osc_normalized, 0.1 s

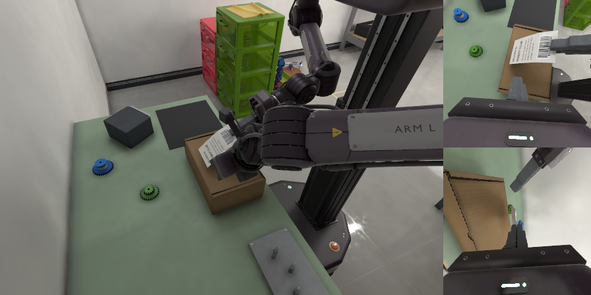R 385 9 968, 91 1 -42, 42 0 91, 0. L 448 97 945, 7 -57 -82, -99 -14 0, 0. Base. Camera 612 465 1396, -28 -67 -69, -93 38 0

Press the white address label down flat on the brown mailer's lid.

[-0.009, -0.013, -0.065, 0.005, -0.002, 0.007, 1.00, 0.013, -0.079, -0.005, -0.002, 0.000, -0.018, 1.00, 0.000, 0.000, 0.000]
